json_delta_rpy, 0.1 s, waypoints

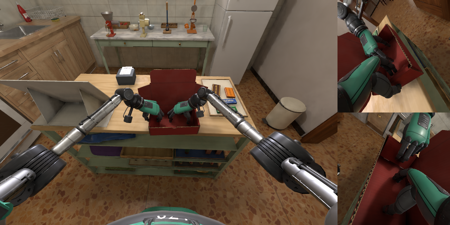R 550 -37 836, 0 1 -100, 15 99 1, 80, tips 16 -1 124, 23 95 126, 6 93 124, -10 41 65, -21 39 59. L 532 103 866, 20 5 -98, -11 99 2, 33, tips 17 -23 124, 23 -71 124, 6 -71 124, -9 -41 61, -21 -41 55. Base. Head 2 45. Camera 96 4 1395, 68 3 -73, 4 -100 0

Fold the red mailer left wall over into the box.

{"right": {"position": {"x": -3.8, "y": -3.6, "z": -16.0}, "rotation": {"roll": -1.0, "pitch": 1.0, "yaw": 0.6}, "grip": 0.81, "thumb": {"thumb_x": -0.2, "thumb_y": 2.1, "thumb_z": 0.7}, "index": {"index_x": 1.1, "index_y": -1.7, "index_z": 0.4}, "middle": {"middle_x": 0.9, "middle_y": 0.6, "middle_z": 0.8}, "ring": {"ring_x": -0.1, "ring_y": 0.1, "ring_z": -0.9}, "little": {"little_x": 0.6, "little_y": 0.0, "little_z": -0.8}}, "left": {"position": {"x": 7.1, "y": 2.1, "z": 0.0}, "rotation": {"roll": 3.2, "pitch": -3.8, "yaw": -1.1}, "grip": 0.11, "thumb": {"thumb_x": -3.0, "thumb_y": -16.0, "thumb_z": -4.0}, "index": {"index_x": -0.8, "index_y": 6.4, "index_z": -0.4}, "middle": {"middle_x": 0.0, "middle_y": 7.0, "middle_z": -2.0}, "ring": {"ring_x": -0.1, "ring_y": 0.7, "ring_z": 0.4}, "little": {"little_x": 0.4, "little_y": 0.0, "little_z": 0.0}}, "base": {"forward": 0.1, "left": -0.5, "turn_left": 0.0}, "head": {"pan": -0.2, "tilt": 0.0}}
